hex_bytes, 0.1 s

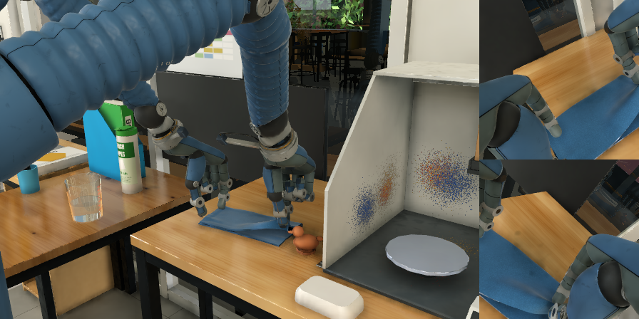R 102 526 1125, 2 100 -8, 45 6 89, 0, tips 27 62 197, 30 88 199, 11 72 101, -18 69 90. L -93 537 1240, 9 98 -16, -68 -6 -73, 27, tips 27 -38 198, 27 -112 200, 11 -70 119, -19 -64 107. Camera 585, -1 31 95, 100 3 0

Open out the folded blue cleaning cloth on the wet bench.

800800800800800800FFF8008008008008008008008008008008008008098227E2800800800D28800800800800800800800800800800800800
